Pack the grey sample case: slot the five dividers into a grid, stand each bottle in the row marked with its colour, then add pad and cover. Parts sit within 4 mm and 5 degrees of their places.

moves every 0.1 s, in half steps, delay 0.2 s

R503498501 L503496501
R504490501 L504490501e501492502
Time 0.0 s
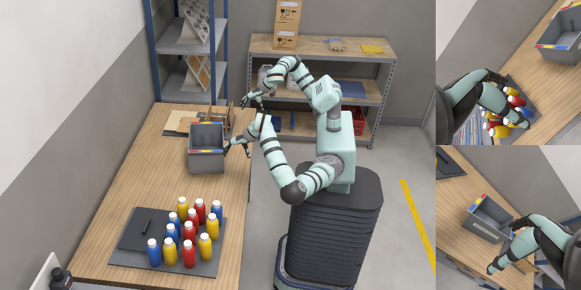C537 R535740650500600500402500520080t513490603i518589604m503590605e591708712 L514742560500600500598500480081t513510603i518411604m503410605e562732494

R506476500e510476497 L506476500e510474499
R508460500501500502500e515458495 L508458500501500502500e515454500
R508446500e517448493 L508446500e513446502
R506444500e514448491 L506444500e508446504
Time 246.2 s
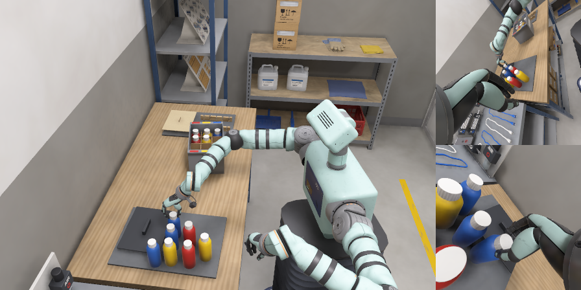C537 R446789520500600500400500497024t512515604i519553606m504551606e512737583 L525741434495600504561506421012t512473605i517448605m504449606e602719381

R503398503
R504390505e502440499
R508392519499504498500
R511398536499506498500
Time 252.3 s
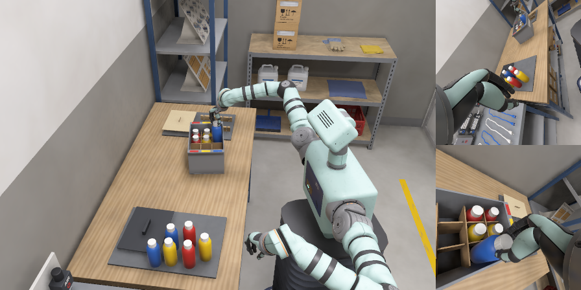C537 R489776665504600495434506575024t512515604i518553606m503551605e576710644 L526741435495600503561506421012t512473605i517448605m504449606e602719381

R505554496
R502548499
R502534499
R504520499
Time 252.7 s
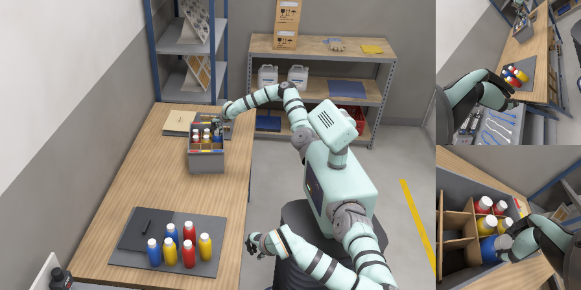C537 R490789664501600498434502575024t512515604i518553606m503551605e573713644 L526741435495600503561506421012t512473605i517448605m504449606e602719381

R504508499
hold
hold
hold
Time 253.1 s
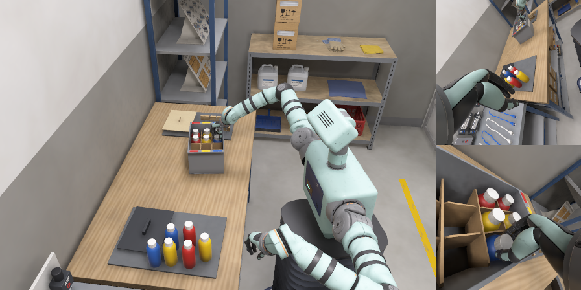C537 R490794664500600498434502575024t512515604i518553606m503551605e572714644 L526741435495600503561506421012t512473605i517448605m504449606e602719381

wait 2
Rt501509499i499494498m500497499
Rt500499500i500499500m500499500
Ri500501500m500501500
Rt500499500i500502500m500502500
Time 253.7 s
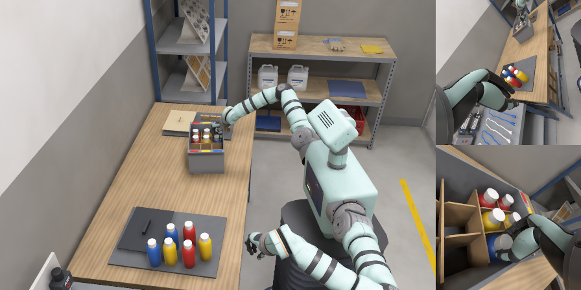C537 R490794664500600498434502575026t512513605i518553606m503551606e572714644 L526741435495600504561506421012t512473605i517448605m504449606e602719381

Rt500499500i500502500m500503500
Rt500498500i500503500m500503500
Rt500497500i500508500m500509500
Rt501499500
Rt501501500
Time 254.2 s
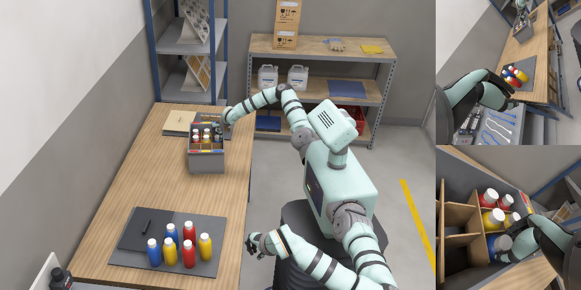C537 R490793664500600498434502575036t512510605i518560606m503558606e572714644 L526741435495600504561506421012t512473605i517448605m504449606e602719381

Rt501503500i500501500m501502500
Rt500505500
hold
Rt500504500
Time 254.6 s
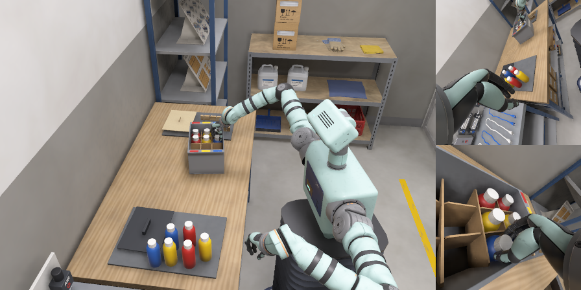C537 R490793664501600498434502575036t513513605i518562606m504562606e572714644 L526741435495600504561506421012t512473605i517448605m504449606e602719381

R502498499t500504500
hold
hold
hold
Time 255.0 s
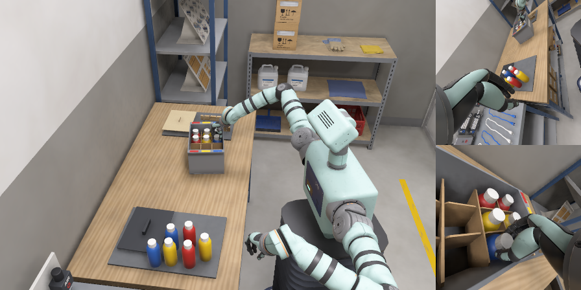C537 R490794664500600498434502575033t513516605i518562606m504562606e572714644 L526741434495600504561506421012t512473605i517448605m504449606e602719381

hold
R501498502
hold
Rt500501499
Rt500500499
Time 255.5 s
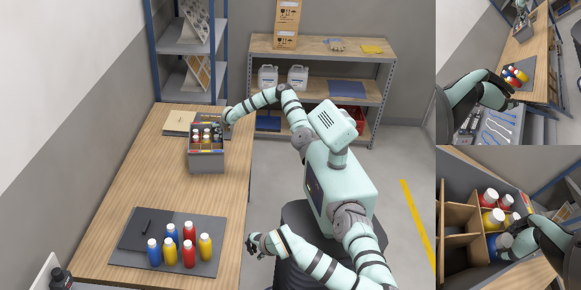C537 R490794664501600498434502575032t513517605i518562606m504562606e572715644 L526741434495600504561506421012t512473605i517448605m504449606e602719381

R502494499
R502478499
R502460499
R504440499
R503424495t500497501i500503500m500503500
